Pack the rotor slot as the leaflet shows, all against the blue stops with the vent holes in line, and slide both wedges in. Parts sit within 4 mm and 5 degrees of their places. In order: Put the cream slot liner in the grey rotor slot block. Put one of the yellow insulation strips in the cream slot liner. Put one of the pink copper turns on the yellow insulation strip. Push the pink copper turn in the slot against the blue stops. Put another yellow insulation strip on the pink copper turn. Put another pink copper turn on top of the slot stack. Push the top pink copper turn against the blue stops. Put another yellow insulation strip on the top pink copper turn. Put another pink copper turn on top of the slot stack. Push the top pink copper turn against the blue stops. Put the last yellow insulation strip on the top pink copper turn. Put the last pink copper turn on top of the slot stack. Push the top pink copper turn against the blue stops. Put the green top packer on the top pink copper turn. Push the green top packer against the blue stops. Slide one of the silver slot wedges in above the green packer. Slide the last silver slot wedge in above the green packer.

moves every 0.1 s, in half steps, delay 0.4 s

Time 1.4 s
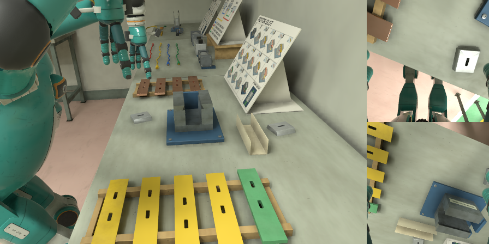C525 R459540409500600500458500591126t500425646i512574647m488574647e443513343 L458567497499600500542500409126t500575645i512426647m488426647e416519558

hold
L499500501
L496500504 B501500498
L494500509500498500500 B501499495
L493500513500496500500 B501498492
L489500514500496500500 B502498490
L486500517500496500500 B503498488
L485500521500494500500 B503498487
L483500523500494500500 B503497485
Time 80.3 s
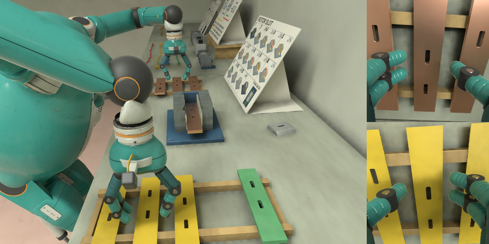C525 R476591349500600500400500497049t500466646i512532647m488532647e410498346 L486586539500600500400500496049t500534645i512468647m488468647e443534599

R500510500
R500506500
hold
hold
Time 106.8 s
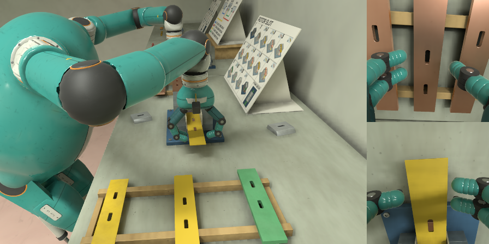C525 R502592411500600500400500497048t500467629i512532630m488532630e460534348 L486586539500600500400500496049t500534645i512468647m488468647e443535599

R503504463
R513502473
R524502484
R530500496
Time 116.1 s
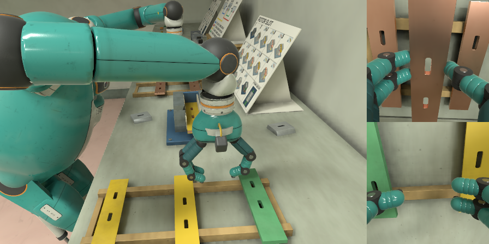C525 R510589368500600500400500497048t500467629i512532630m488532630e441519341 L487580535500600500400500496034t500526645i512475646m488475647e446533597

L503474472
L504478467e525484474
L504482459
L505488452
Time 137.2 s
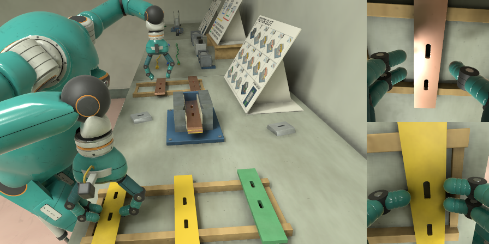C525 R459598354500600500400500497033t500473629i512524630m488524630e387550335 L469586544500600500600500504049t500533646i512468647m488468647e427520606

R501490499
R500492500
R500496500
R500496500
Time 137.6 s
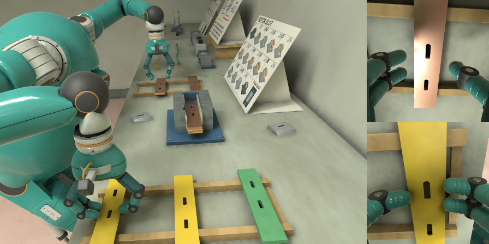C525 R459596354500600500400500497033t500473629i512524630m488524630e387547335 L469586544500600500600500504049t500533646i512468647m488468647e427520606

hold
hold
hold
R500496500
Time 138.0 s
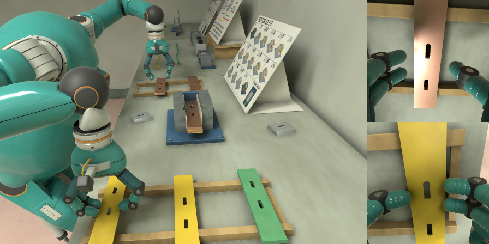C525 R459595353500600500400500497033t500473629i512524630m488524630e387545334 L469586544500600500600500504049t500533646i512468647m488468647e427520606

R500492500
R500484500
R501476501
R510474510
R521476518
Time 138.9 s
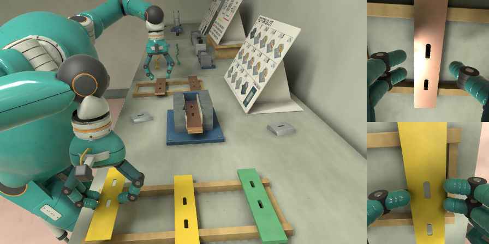C525 R459590354500600500400500497033t500473629i512524630m488524630e389544334 L469586544500600500600500504049t500533646i512468647m488468647e427520606

R547488535
R545486537
R545484537
R544486535
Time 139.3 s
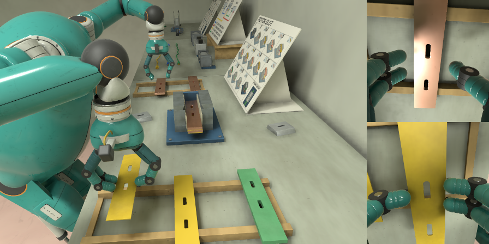C525 R469585362500600500400500497033t500473629i512524630m488524630e403538332 L469586544500600500600500504049t500533646i512468647m488468647e427520605

R545486534
R547484535
R543484537
R538486538
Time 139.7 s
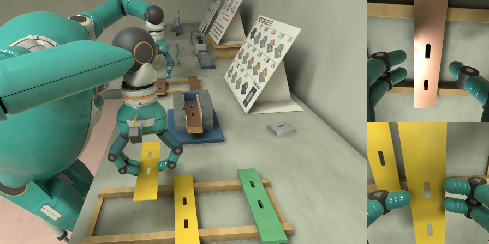C525 R479582370500600500400500497033t500473629i512524630m488524630e416531333 L469586544500600500600500504049t500533646i512468647m488468647e427520605

R534488542
R531490545
R526494545
R520496542
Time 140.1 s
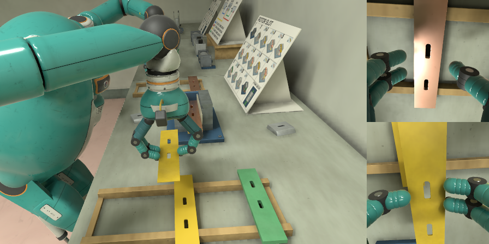C525 R487580377500600500400500497033t500473629i512524630m488524630e425526335 L469586544500600500600500504049t500533646i512468647m488468647e427520605

R513496541
R510498544
R510500547
R509500548t500503500i500497500m500497500
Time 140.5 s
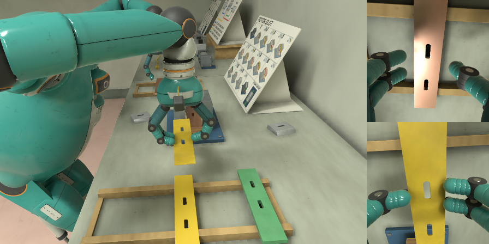C525 R494578386500600500400500497033t500473629i512524630m488524630e435518340 L469586544500600500600500504049t500533646i512468647m488468647e427520605

R507500549
R506500551e531486525
R506500551t500503499m500497499
R506502551
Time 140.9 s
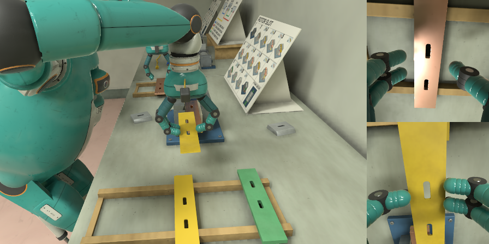C525 R497577396500600500400500497033t500473629i512524630m488524630e442513345 L469586544500600500600500504049t500533646i512468647m488468647e427520605

R507500549
R507500549
R507500547
R507500547
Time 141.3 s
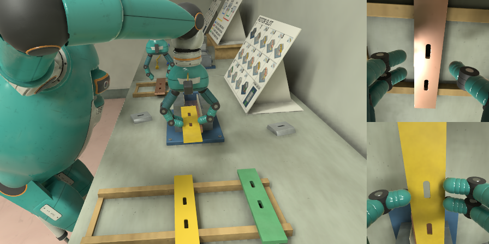C525 R498577407500600500400500497033t500473630i512524631m488524631e449509351 L469586544500600500600500504049t500533646i512468647m488468647e427520606

R506498542
R506498537
R503500525
R502500516
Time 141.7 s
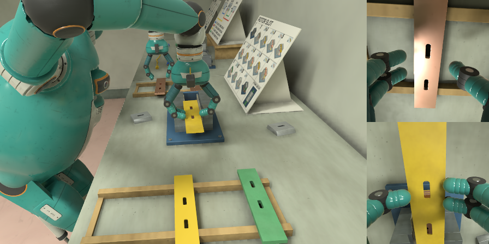C525 R499577417500600500400500497033t500473630i512523631m488524631e456505359 L469586544500600500600500504049t500533646i512468647m488468647e427520606

hold
hold
R500500500
hold
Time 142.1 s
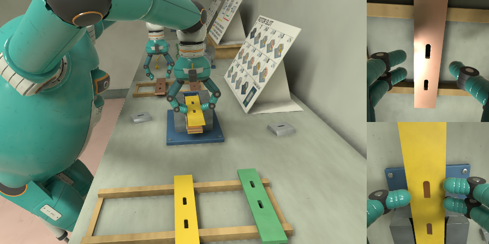C525 R501577425500600500400500497033t500473630i512523631m488524631e460502365 L469586544500600500600500504049t500533646i512468647m488468647e427520606

hold
R500502500
hold
R500506500
R500510500
R500514500
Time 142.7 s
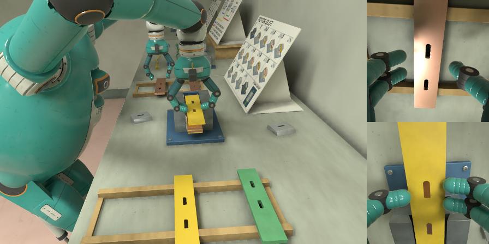C525 R501577426500600500400500497033t500473630i512523631m488524631e460502365 L469586544500600500600500504049t500533646i512468647m488468647e427520606

R500514500
R500516500
R500516500e506510497
R500514500
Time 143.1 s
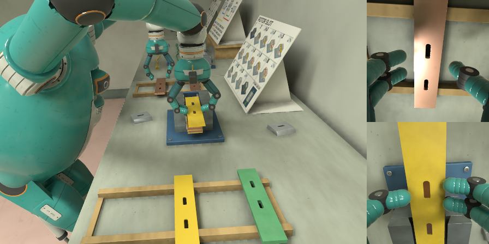C525 R501579426500600500400500497033t500473630i512523631m488524631e461502366 L469586544500600500600500504049t500533646i512468647m488468647e427520606

R500514500
R500516500
R500514500
R500514500
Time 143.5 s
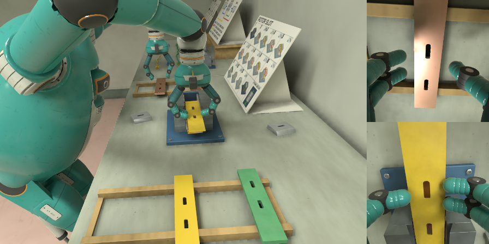C525 R501582426500600500400500497033t500473630i512523631m488524631e462503366 L469586544500600500600500504049t500533646i512468647m488468647e427520606

R497514500
R499514501
R501512501
hold
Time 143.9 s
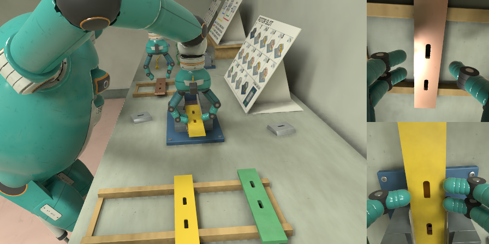C525 R501586426500600500400500497033t500473630i512523631m488524631e463504366 L469586544500600500600500504049t500533646i512468647m488468647e427520606

R501504499
hold
hold
hold
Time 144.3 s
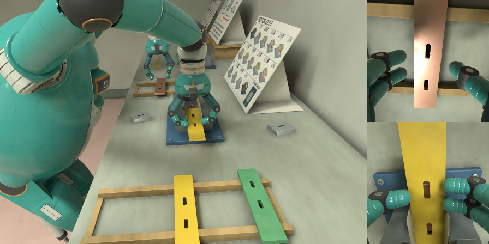C525 R501588426500600500400500497033t500473630i512523631m488524631e463505367 L469586544500600500600500504049t500533646i512468647m488468647e427520605

Rt500502499i500499499m500499499
Rt500501500i500499500m500499500
Rt500498500i500502500m500502500
Rt500497500i500503500m500503500
Rt500495500i500505500m500505500
Rt500494500i500508500m500507500
Ri500506500
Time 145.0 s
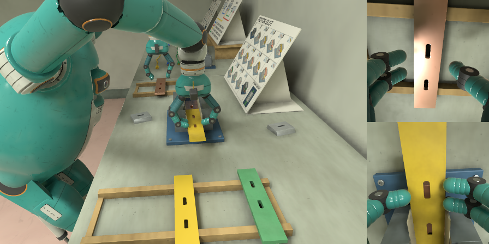C525 R501589426500600500400500497033t500473630i512524631m488524631e463505367 L469586544500600500600500504049t500533646i512468647m488468647e427520606

hold
Rt500499500
hold
hold
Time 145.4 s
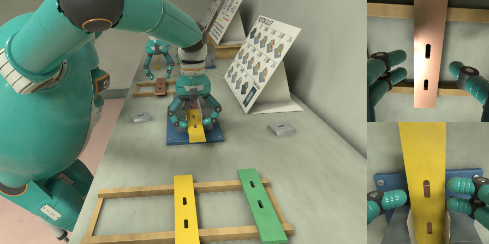C525 R501589426500600500400500497046t500467630i512531631m488530631e463505367 L469586544500600500600500504049t500533646i512468647m488468647e427520606

R499500496
R500500489
R500502480
R500502472
R500502463
R503502458
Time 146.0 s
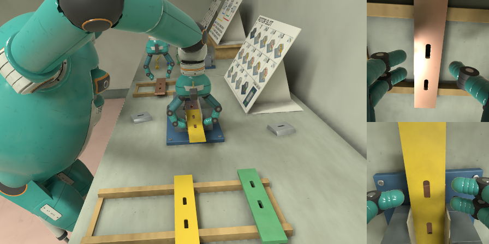C525 R501589426500600500400500497049t500466630i512532631m488532631e463505366 L469586544500600500600500504049t500533646i512468647m488468647e427520606

R501502456
R501502456
R501504456
R503506455
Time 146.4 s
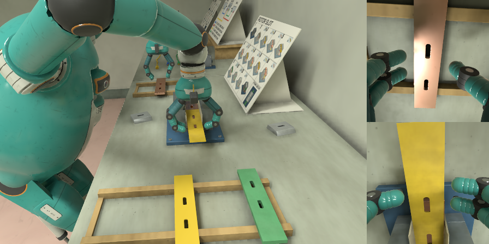C525 R501589420500600500400500496049t500466630i512532631m488532631e460506362 L469586544500600500600500504049t500533646i512468647m488468647e427520606

R503504455
R503502455
R503502455
R503504458
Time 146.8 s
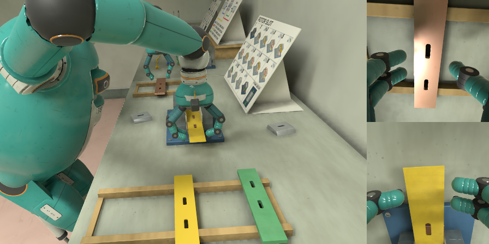C525 R501590411500600500400500496049t500466630i512532631m488532631e455508356 L469586544500600500600500504049t500533646i512468647m488468647e427520606

R511502472
R523500486
R530500498e517502511 L501500501
R530500504
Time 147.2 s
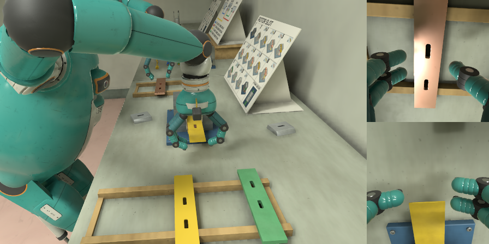C525 R502590401500600500400500496049t500466630i512532631m488532631e450511351 L469586544500600500600500504049t500533646i512468647m488468647e427520606

R520500511
R509498517
R500500520
R497500520
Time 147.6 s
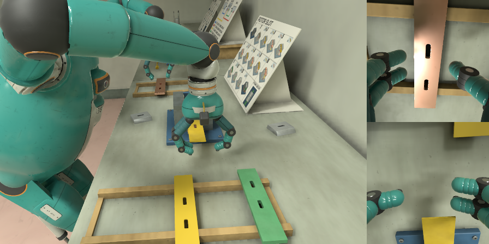C525 R507591397500600500400500497049t500466630i512532631m488532631e452512352 L469586544500600500600500504049t500533646i512468647m488468647e427520606

R497500520
R500500520
R500500520
R500500520
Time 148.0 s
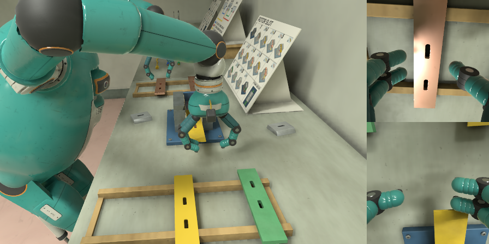C525 R508590400500600500400500497049t500466630i512532631m488532631e454511354 L469586544500600500600500504049t500533646i512468647m488468647e427520606

R500500520
R500500520
R500500520
R500500520
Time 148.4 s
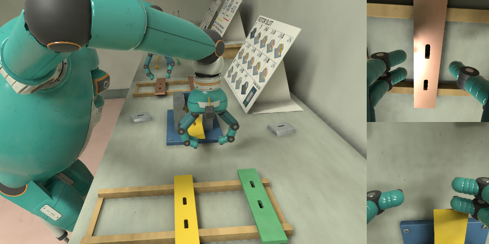C525 R508591404500600500400500497049t500466630i512532631m488532631e456510356 L469586544500600500600500504049t500533646i512468647m488468647e427520606

R500500520
R497500520
R497500520
R500498520
